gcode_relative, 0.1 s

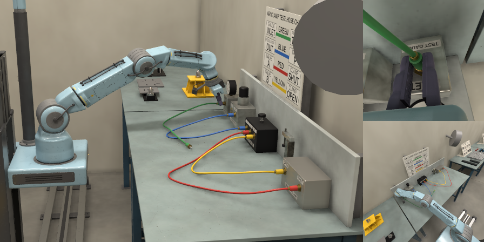R 775 219 921, 35 -1 -94, 0 100 -1, 13. Base. Camera 248 -1956 1519, 15 94 -30, 99 -16 2

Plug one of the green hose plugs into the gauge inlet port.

G91 G1 X2.9 Y0.6 Z0.1 A0.0 B0.0 C0.0 S0.3
